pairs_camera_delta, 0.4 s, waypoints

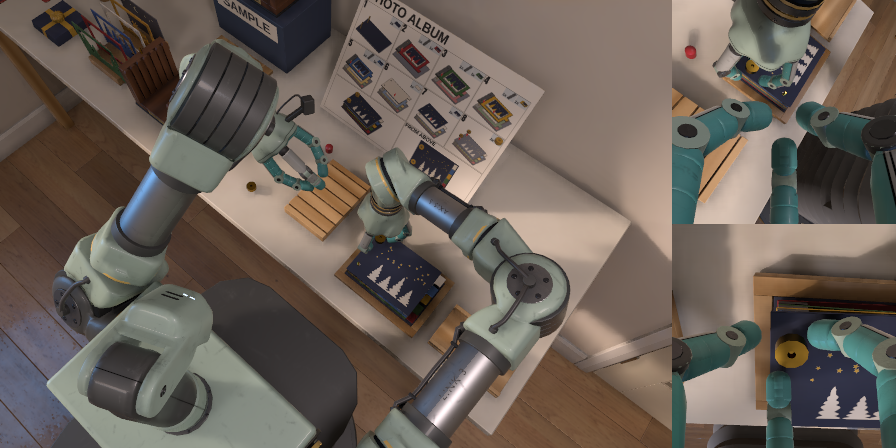R 86 24 1034, -2 42 91, 39 84 -38, 36, tips 0 -25 147, 22 13 147, -25 10 147. L -36 -78 882, 65 60 47, 28 40 -88, 19, tips 0 18 147, 15 -9 147, -15 -9 147. Base. Camera 1802, 2 -42 -91

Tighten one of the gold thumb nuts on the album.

R: position x=+1 y=+2 z=-1 rotation rx=+1.2 ry=-24.2 rz=-52.4 grip=+1 thumb thumb_x=+0 thumb_y=+0 thumb_z=+0 index index_x=+1 index_y=+0 index_z=+1 middle middle_x=+3 middle_y=+3 middle_z=+0 | L: position x=+0 y=+0 z=+0 rotation rx=+0.0 ry=-0.1 rz=+0.0 grip=+1 thumb thumb_x=+0 thumb_y=+0 thumb_z=+0 index index_x=+0 index_y=+0 index_z=+0 middle middle_x=+0 middle_y=+0 middle_z=+0 | base forward=+0 left=+0 turn_left=+0.0
